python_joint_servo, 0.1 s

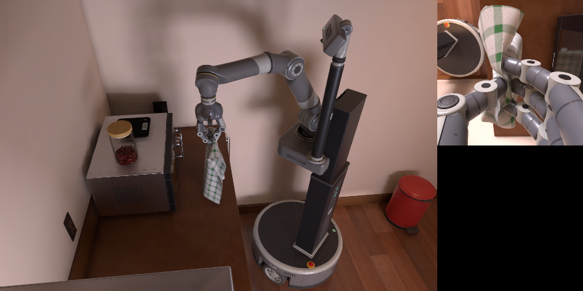R joints -68 24 0 65 -36 111 -8, 276 547 1292, -1 -1 -100, 76 66 -1, 1, tips 0 -15 175, 30 -1 176, 0 9 179, -30 0 176. Torso joints 806. Camera -479 1373 2166, 50 -58 -64, -77 -64 -1
arm.servo_j([-1.195, 0.427, -0.002, 1.137, -0.622, 1.931, -0.147])
arm.gripper.move(0.001)
arm.move_thumb(0.000, -0.015, 0.175)
arm.move_index(0.030, -0.001, 0.176)
arm.move_middle(0.000, 0.009, 0.179)
arm.move_ring(-0.030, 0.000, 0.176)
torso.move(0.806)

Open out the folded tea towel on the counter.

arm.servo_j([-1.207, 0.422, -0.026, 1.142, -0.610, 1.929, 0.000])
arm.gripper.move(0.000)
arm.move_thumb(0.000, -0.008, 0.171)
arm.move_index(0.030, -0.002, 0.175)
arm.move_middle(0.000, -0.001, 0.175)
arm.move_ring(-0.030, -0.001, 0.175)
